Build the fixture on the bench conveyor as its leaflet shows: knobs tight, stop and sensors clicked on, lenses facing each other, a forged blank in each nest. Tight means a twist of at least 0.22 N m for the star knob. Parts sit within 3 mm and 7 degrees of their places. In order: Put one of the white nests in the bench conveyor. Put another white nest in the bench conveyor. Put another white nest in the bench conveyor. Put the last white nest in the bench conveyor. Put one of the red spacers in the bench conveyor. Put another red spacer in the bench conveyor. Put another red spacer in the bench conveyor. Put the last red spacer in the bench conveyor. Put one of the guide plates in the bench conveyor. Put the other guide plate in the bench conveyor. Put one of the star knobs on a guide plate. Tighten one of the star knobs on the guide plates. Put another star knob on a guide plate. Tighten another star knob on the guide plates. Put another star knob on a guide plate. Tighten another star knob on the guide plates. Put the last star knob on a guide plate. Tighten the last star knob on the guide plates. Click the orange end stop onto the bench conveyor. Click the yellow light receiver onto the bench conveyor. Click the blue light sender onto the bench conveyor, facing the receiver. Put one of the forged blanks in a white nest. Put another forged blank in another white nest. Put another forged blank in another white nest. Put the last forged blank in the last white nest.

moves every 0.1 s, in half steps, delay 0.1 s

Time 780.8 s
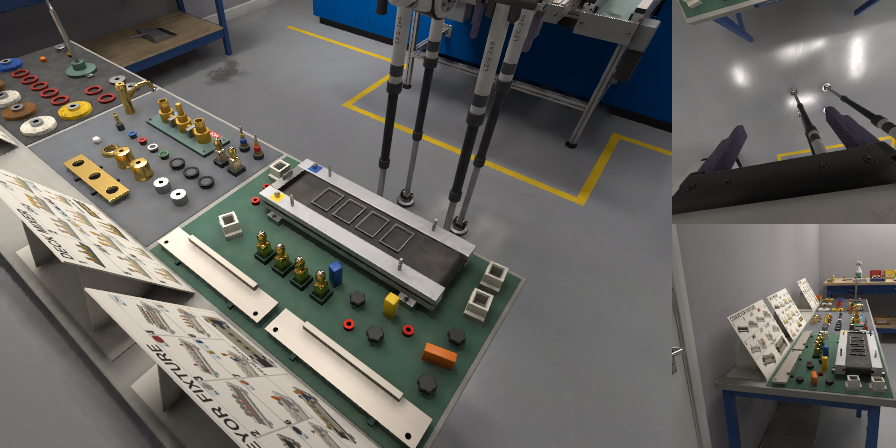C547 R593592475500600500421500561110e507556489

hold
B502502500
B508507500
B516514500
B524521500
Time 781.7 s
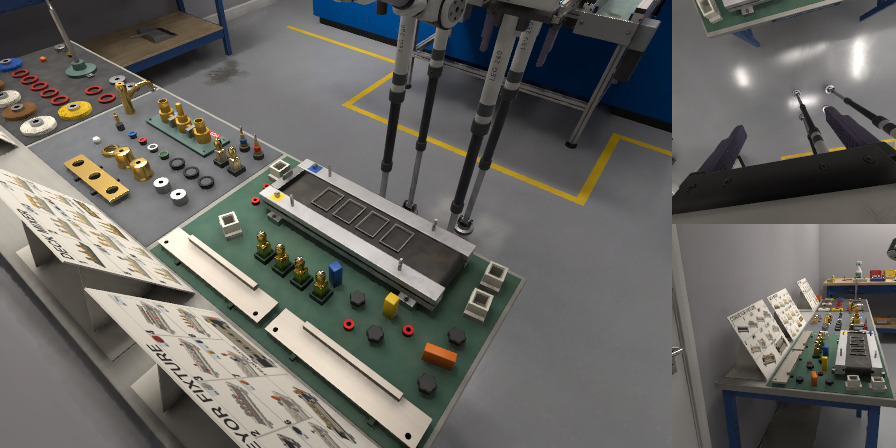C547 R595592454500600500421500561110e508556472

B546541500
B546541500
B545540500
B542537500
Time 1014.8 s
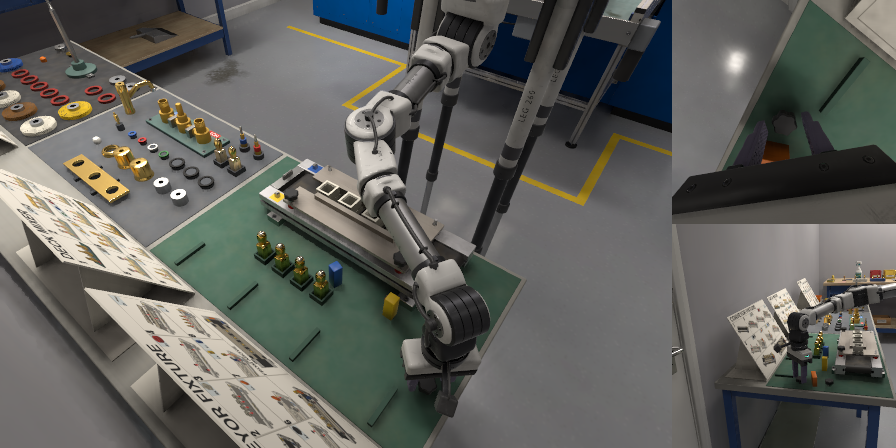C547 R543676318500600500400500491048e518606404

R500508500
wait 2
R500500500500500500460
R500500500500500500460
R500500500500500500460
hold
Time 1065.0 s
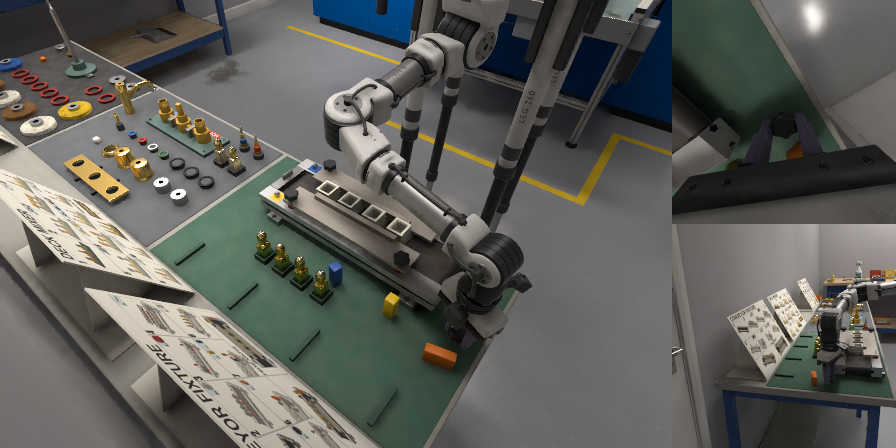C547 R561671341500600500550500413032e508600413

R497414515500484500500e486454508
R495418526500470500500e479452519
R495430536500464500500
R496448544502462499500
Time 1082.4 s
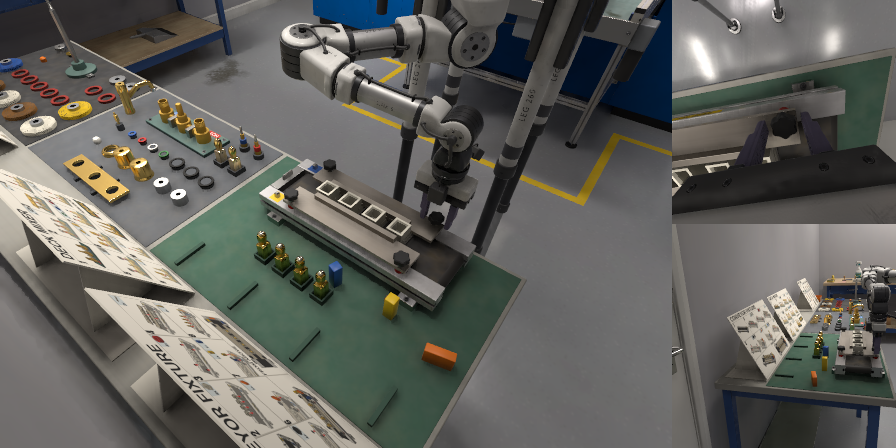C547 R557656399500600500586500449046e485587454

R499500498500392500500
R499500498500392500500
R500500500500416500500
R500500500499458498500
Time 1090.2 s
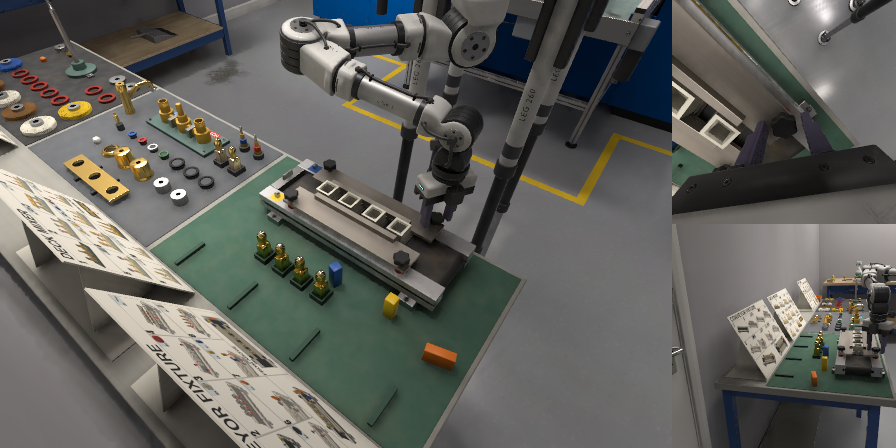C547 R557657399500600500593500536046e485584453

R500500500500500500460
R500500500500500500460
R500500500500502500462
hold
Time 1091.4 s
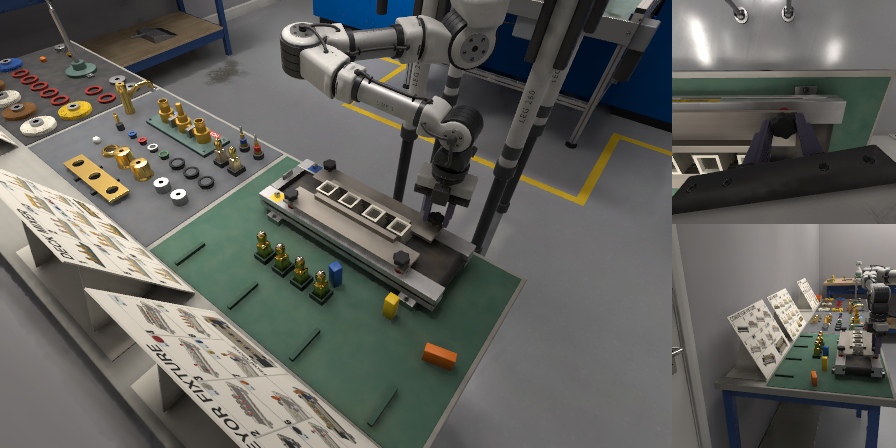C547 R557657399500600500579500439032e485587454

R499500498500610500500e498516501
R497500500500610500500
R499500498500610500500
R499500498500610500500e498514504
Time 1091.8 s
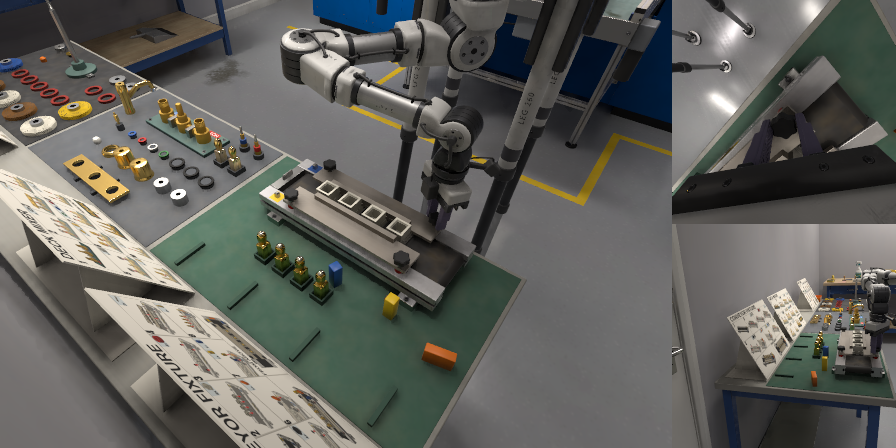C547 R557657400500600500521500402032e485590454

R499500498500612500500e498512504
R499500498500610500500e500514503
R499500498500610500500e500518503
R499500498500610500500e500518503
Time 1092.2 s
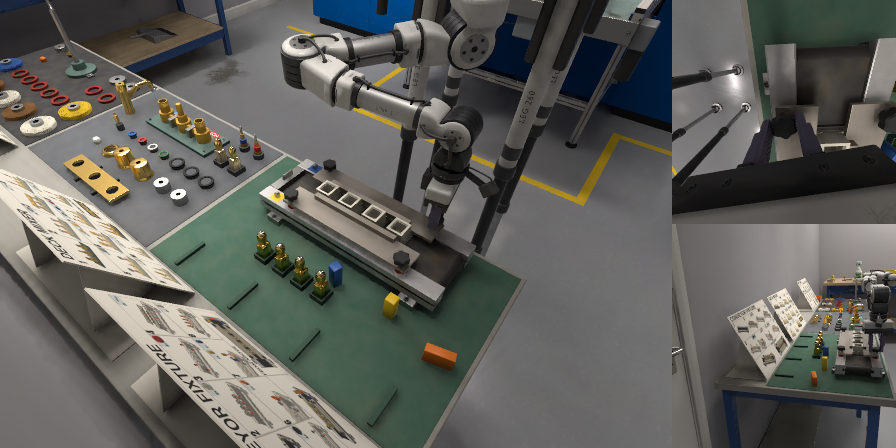C547 R557657400500600500444500417032e485593454

R499500498500610500500e501518502
R499500498500610500500e503518500
R499502498500610500500e502520503
R499502498500610500500e502520503
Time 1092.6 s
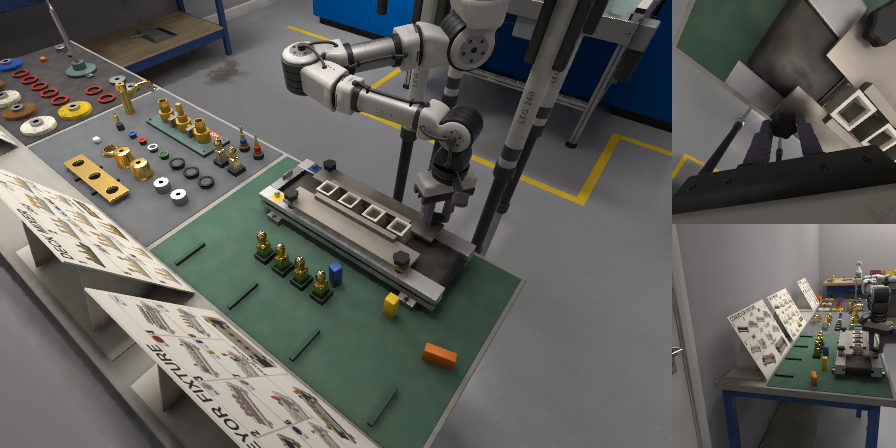C547 R557657399500600500401500483032e485597455

R500502497500610500500e503520500
R500502497500610500500e503522500
R499502498500610500500e504524502
R499502498500610500500e504524502
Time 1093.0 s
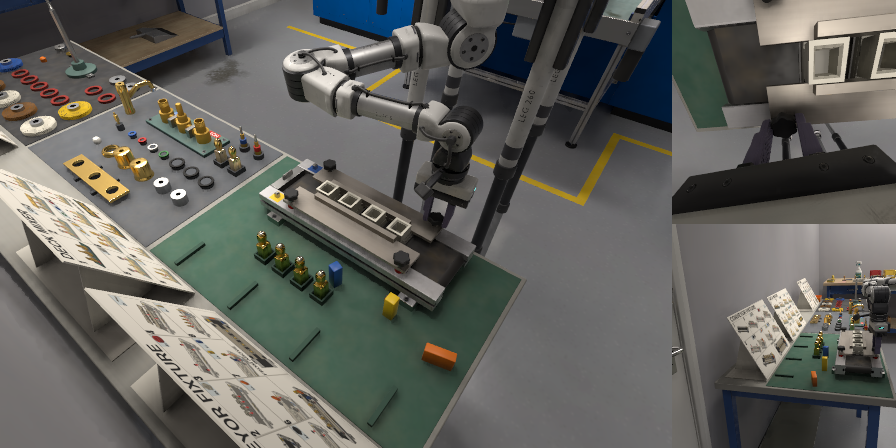C547 R557657399500600500419500559032e486601455

R499502498500610500500e504524502
R499502498500610500500e504524499
R499502498500610500500e506526501
R499502498500586500500e506522501
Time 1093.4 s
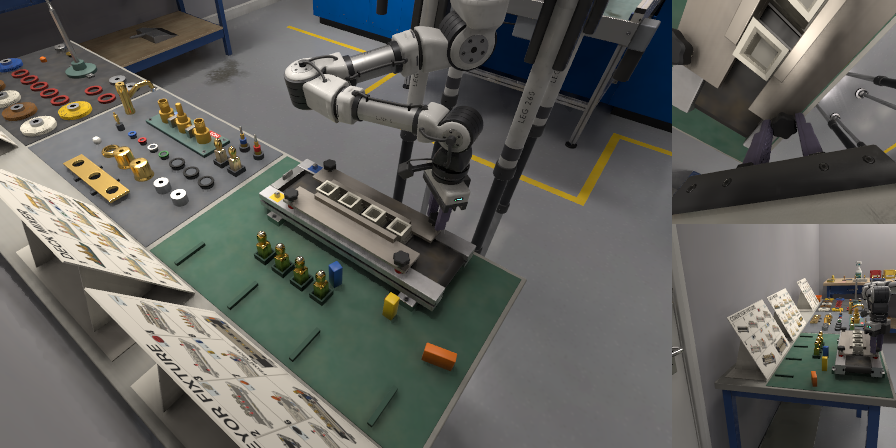C547 R557657399500600500487500599032e487606456

R499502498500544500500
hold
hold
R499502498500498500514
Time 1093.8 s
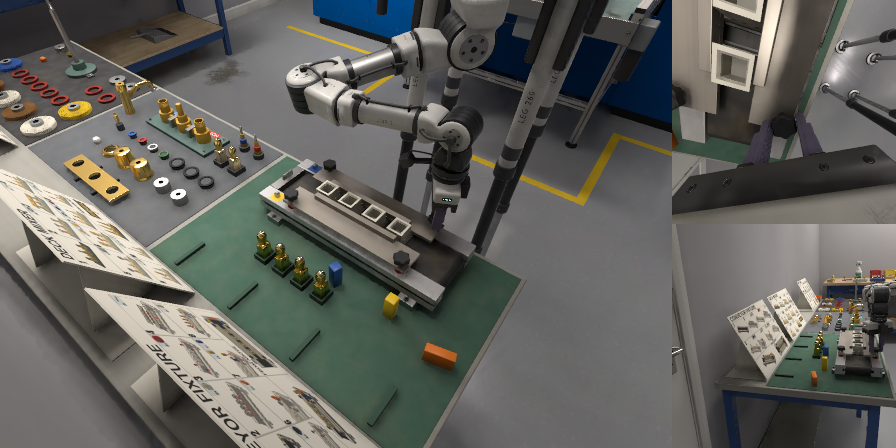C547 R557657399500600500517500599032e487609456

hold
hold
hold
hold
R500498500500500500500
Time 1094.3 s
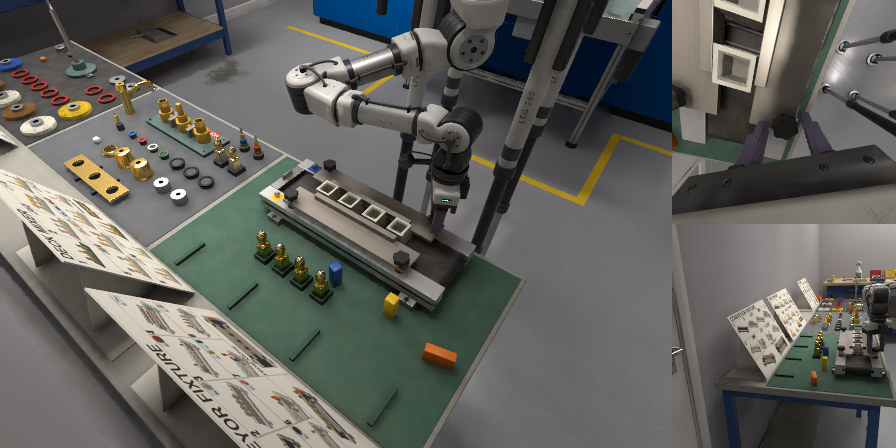C547 R556657399500600500516500599046e487609456

R500498500500492500500
R500500500500456500500
R500500500500416500500
R502500499500394500500e495472496
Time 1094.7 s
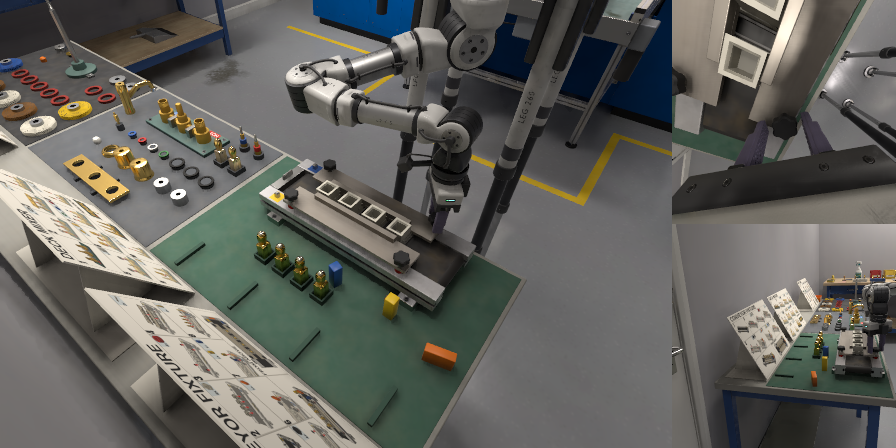C547 R557657399500600500494500600046e487608456

R500500500500390500500e495468496
R500500500500392500500e496474498
R498500501500392500500e497478500
R501500502500390500500e497478500
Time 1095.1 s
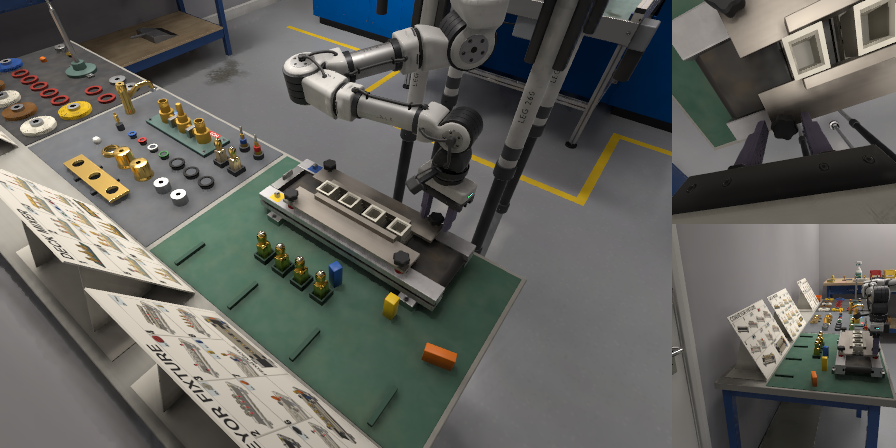C547 R557657399500600500418500557046e486602455

R501500502500390500500e499480496
R500500500500392500500e499480496
R498500501500392500500e499480498
R500500500500392500500e499480498
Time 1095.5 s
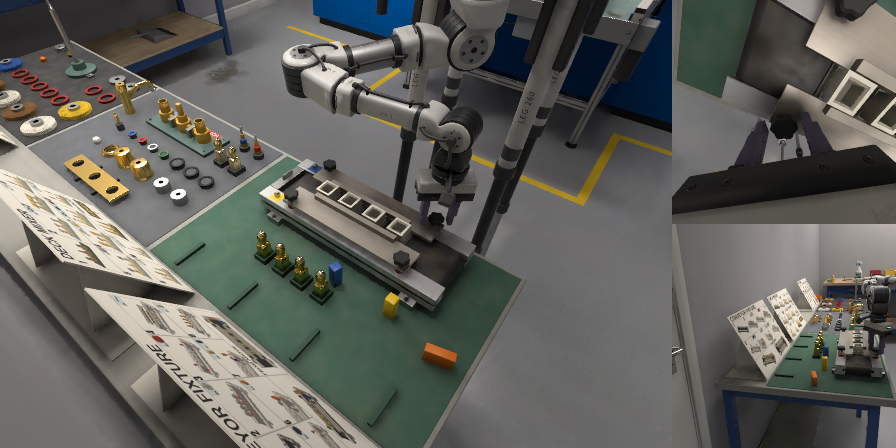C547 R557657399500600500400500491046e485598455

R500500500500392500500e500482497
R499500498500390500500e500482497
R500500500500390500500e499482498
R500500500500392500500e499482498
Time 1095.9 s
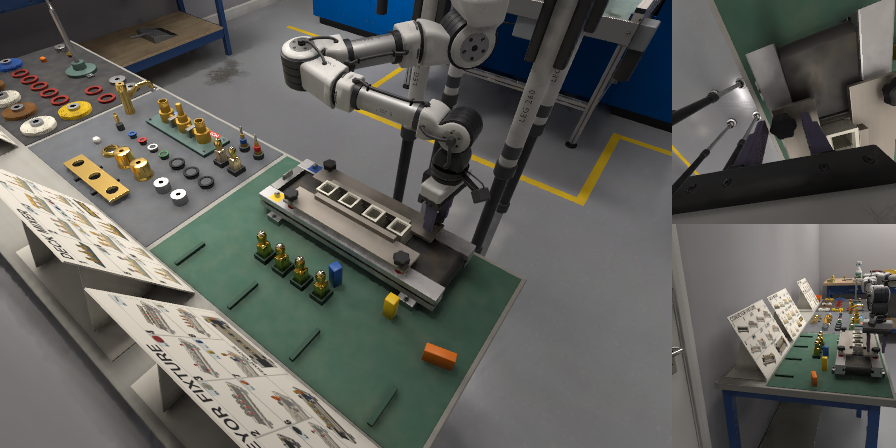C547 R557657399500600500438500421046e485594455

R500500500500392500500e499484498
R500500500500392500500e499484498
R500502500500390500500e500488497
R500500500500390500500e499484498
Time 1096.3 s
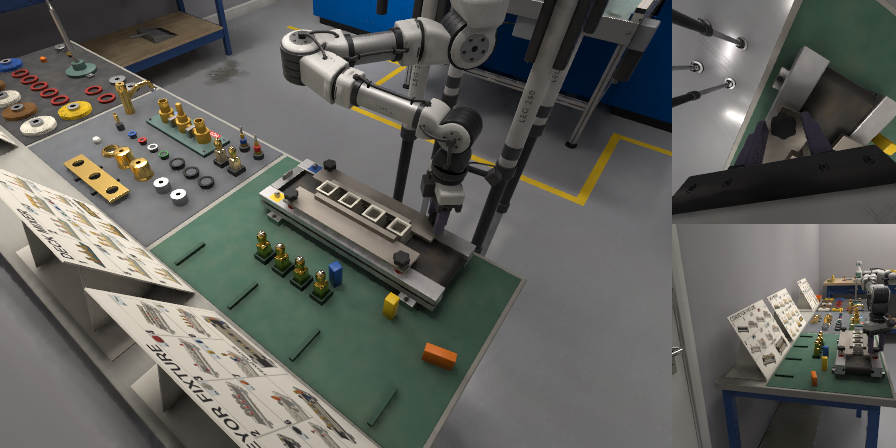C547 R557657399500600500523500403046e485590454

R500500500500392500500e500484497
R500500500500392500500e500484497
R500500500500392500500e500486497
R500500500500390500500e500486500
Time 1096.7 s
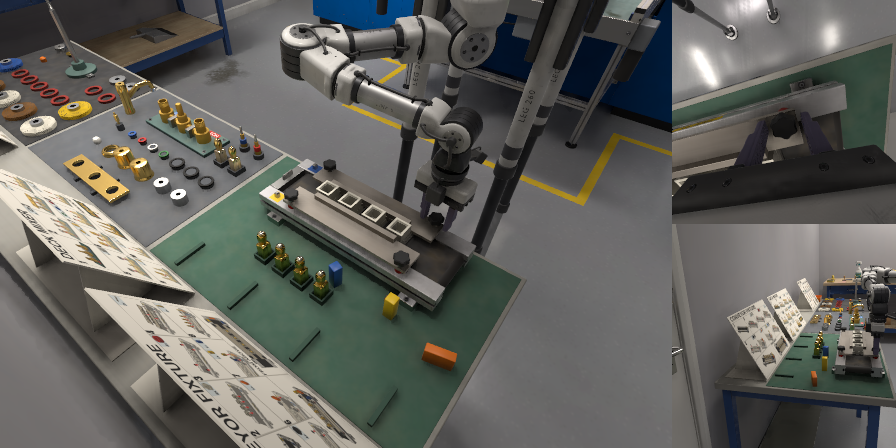C547 R557657399500600500581500441046e485587453

R500500500500390500500e498488501
R500498500500392500500e500488500
R499498498499400498500e501486502
R500502500500436500500
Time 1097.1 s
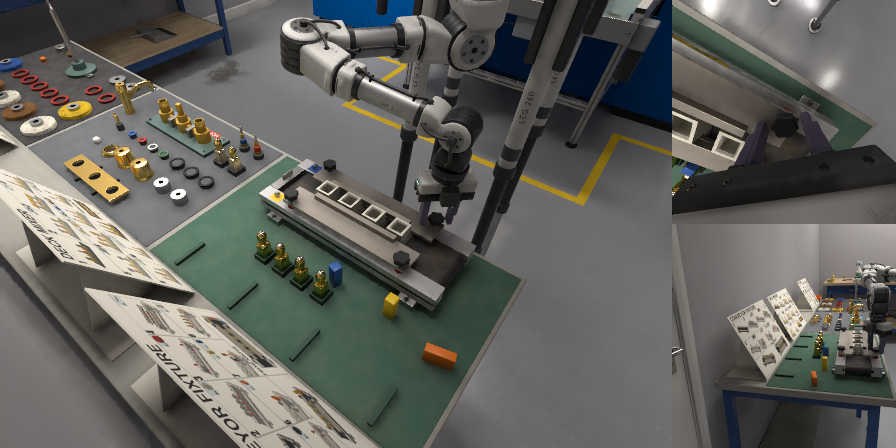C547 R556657399500600500599500517046e486585453

R500500500500476500500
hold
R500500500500500500460
R500500500500500500460
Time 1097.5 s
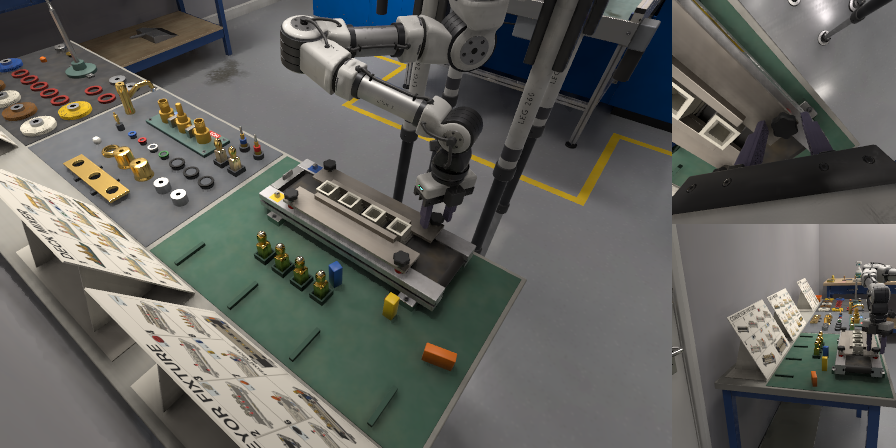C547 R556657399500600500593500536046e486584453

R500500500500500500460
R500500500500502500460
R497500500500502500490
R497500500500500500490
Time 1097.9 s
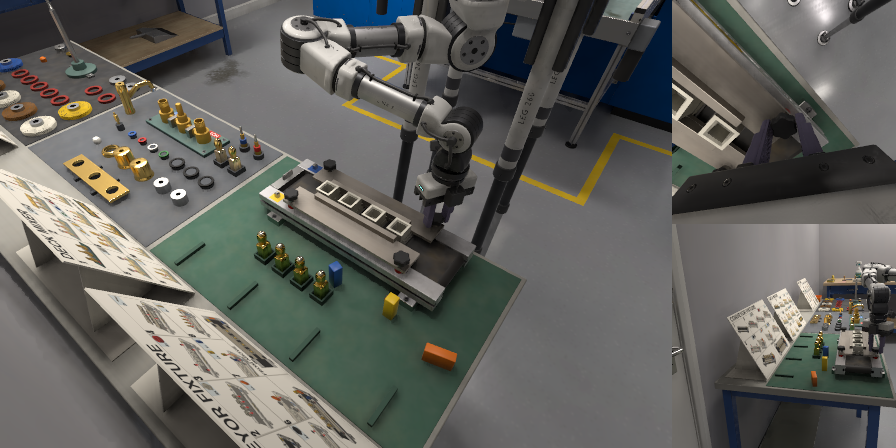C547 R557657399500600500594500535032e486584453

R499500498500506500490
R499500498500544500500
R499500498500582500500
R499500498500602500500
